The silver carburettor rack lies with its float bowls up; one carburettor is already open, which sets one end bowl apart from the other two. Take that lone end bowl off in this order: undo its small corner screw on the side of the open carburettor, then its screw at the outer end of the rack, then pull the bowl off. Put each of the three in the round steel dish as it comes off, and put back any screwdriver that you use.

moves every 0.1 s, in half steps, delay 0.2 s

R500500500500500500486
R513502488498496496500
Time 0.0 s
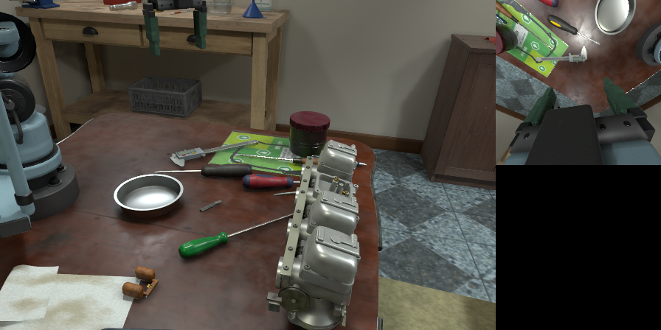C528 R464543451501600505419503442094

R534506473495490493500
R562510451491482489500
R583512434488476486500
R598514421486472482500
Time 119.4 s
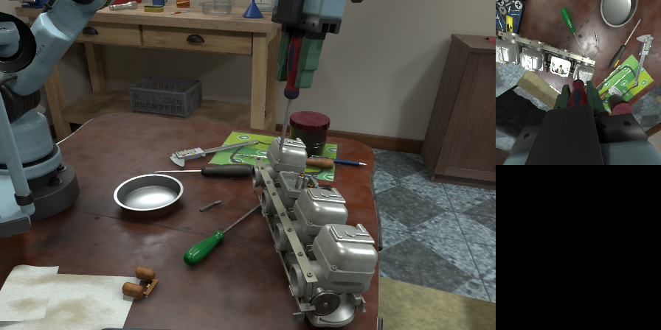C528 R518543395489599496441497581031

hold
R500502500
R497508499
R497510499503476501500
R497506499508430503500
R500504500511394506500
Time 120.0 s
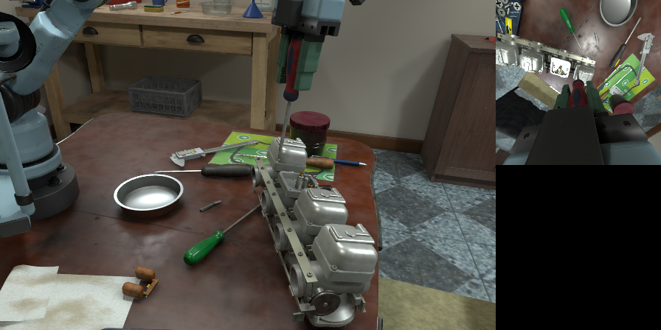C528 R518544395489599496440497580031

R500504500514380507500
R500504500514378507500
R500504500516376507500
R500504500514376507500
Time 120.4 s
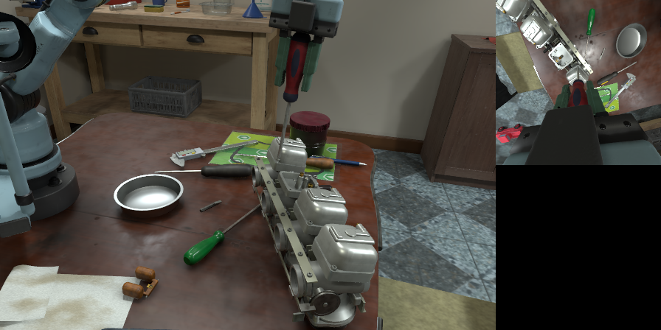C528 R518544395489599496403490520031

R500504500514376507500
R500504500514378507500
R500504500514378507500
R500504500514378507500
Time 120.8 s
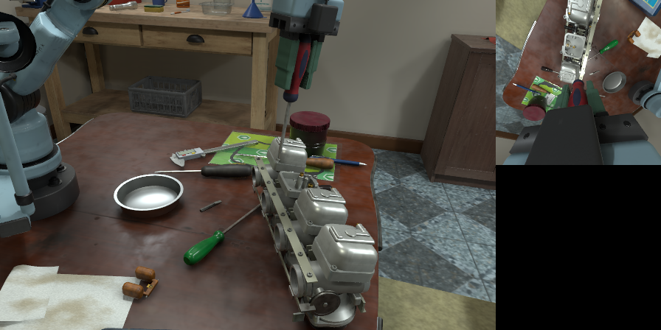C528 R518544395488599496422488438031

R500504500514376507500
R500504500514376507500
R498504501514378507500
R498504501514376507500
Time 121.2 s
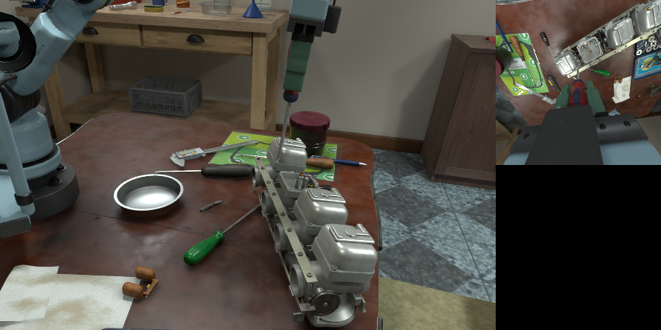C528 R518544395488599495497495400031

R500504500514378507500
R499504498515378509500
R499504498514376507500
R498504501514376507500
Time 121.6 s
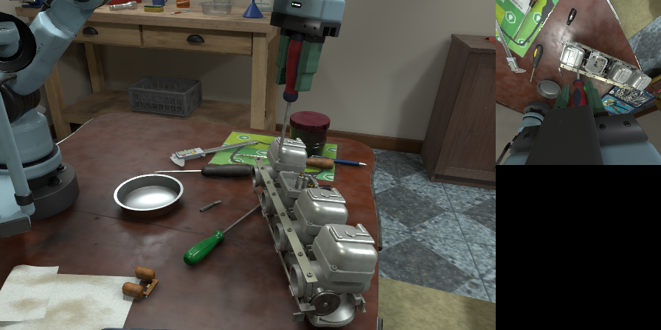C528 R518544395489599494574505432031

R500504500514378507500
R500504500514378507500
R500504500514378507500
R500500500511402506500
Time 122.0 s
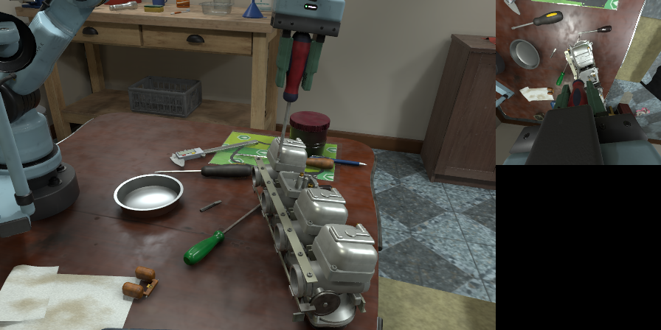C528 R518544395489599495599512513031

R502492499506448504500
R502490499498510501500
R500492500492570497500
R501498502487606495500
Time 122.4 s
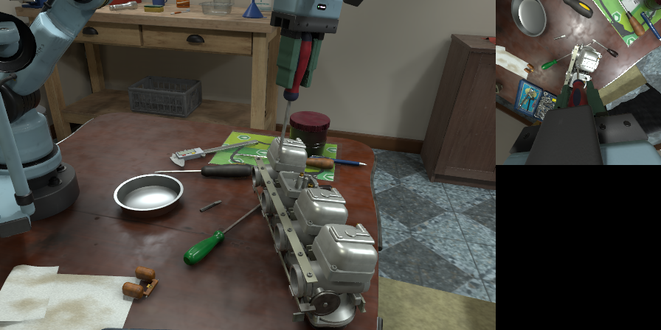C528 R518543395489599495578512562031

R500498500486618493500
R500500500484622493500
R500500500487622495500
R500500500487622495500
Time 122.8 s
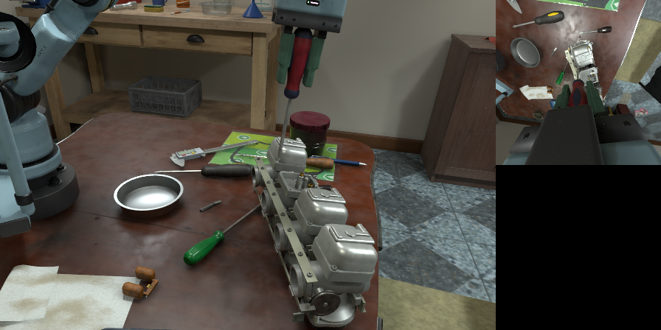C528 R518543395489599494599511494031

R500498500487622495500
R498500501485620495500
R498500501485622495500
R500500500486622493500
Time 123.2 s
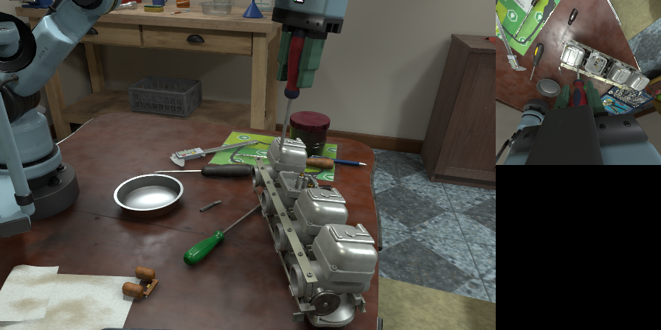C528 R518543395488599495559503419031

R500498500486622493500
R500498500487620495500
R500500500487622495500
R500500500484622493500
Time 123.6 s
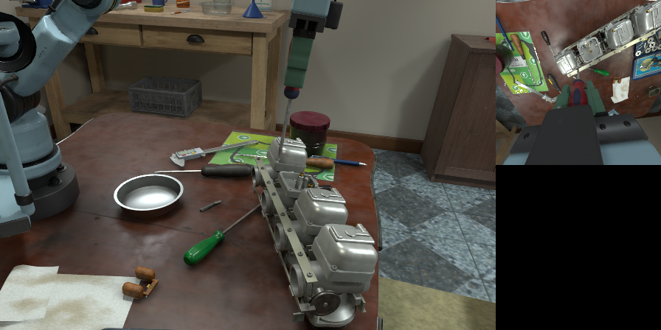C528 R518543395488599496478493403031

R500500500484622493500
R500500500487620495500
R500500500487622495500
R500498500486622493500
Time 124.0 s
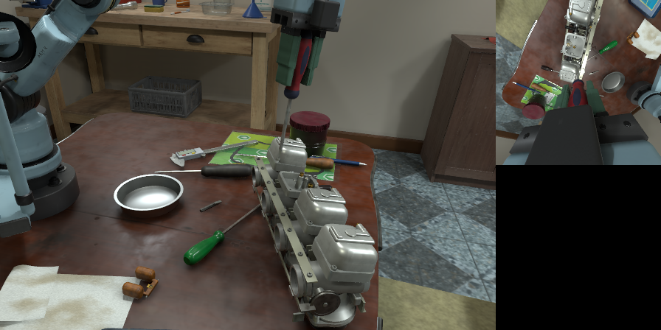C528 R518543395488599496412487455031

R500498500484622493500
R500500500484622493500
R500500500487622495500
R500500500490594496500
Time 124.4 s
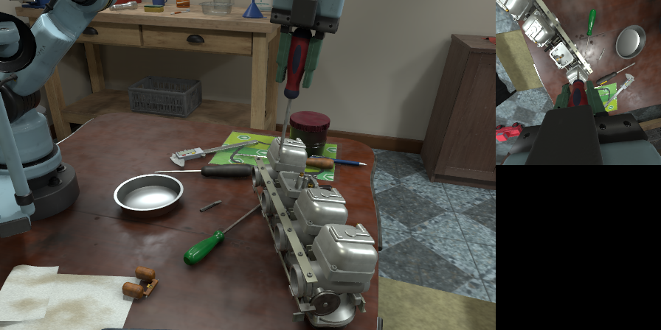C528 R518543395489599496408491539031

R500498500495550498500
R500498500497514499500
hold
hold
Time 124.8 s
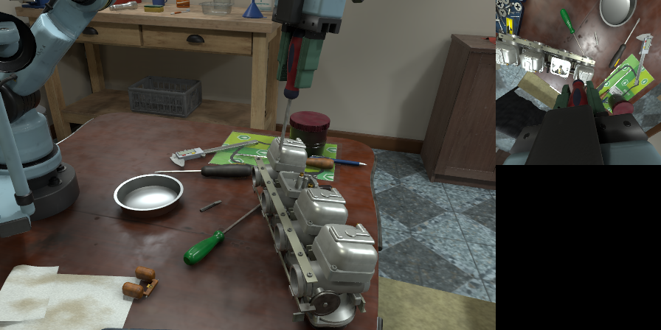C528 R518543395489599496442497581031

R500508500500500500500
R498514501502492499500
R498512501507454501500
R500504500510410504500
R500504500513384505500
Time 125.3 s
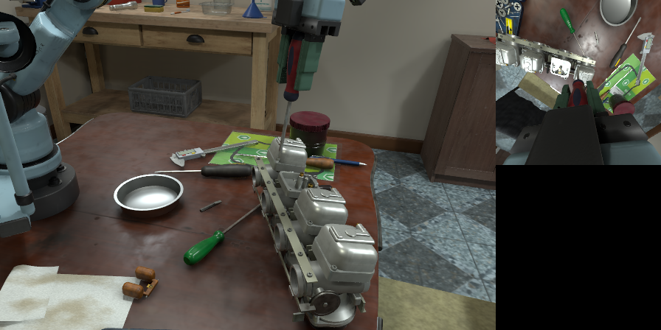C528 R518544395489599496440497580031

R500504500514376507500
R500504500516376507500
R500504500516376507500
R500504500516378507500
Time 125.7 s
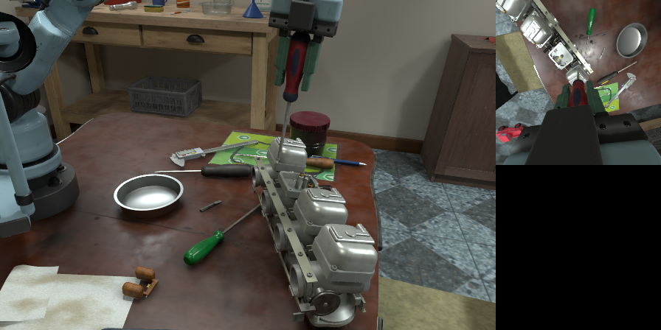C528 R518544395489599496403490520031

R500504500514378507500
R500504500514378507500
R500504500516376507500
R500504500516376507500
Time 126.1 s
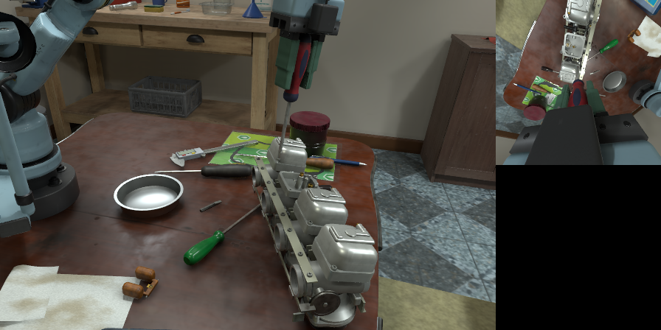C528 R518544395488599496422488439031

R500504500514376507500
R501504502513376505500
R500504500516376507500
R500504500516378507500
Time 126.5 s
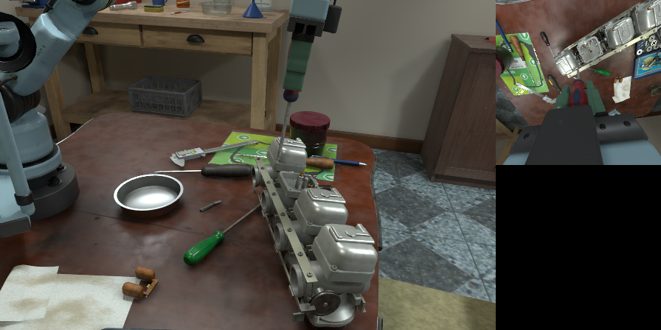C528 R518544395488599495497495400031

R500504500516376507500
R501504502513376505500
R500506500514378507500
R500506500514378507500
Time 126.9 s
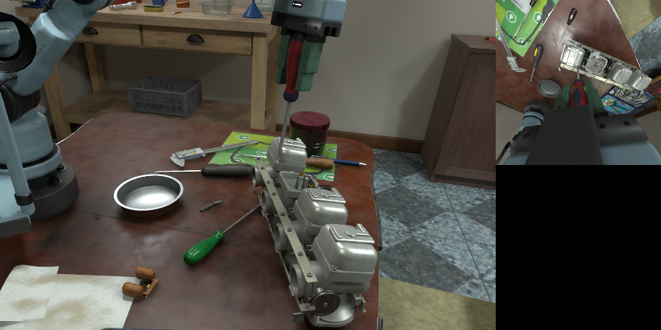C528 R518544395488599495574505433031

R500506500516376507500
R500506500516376507500
R500504500513386505500
R502498499508426503500
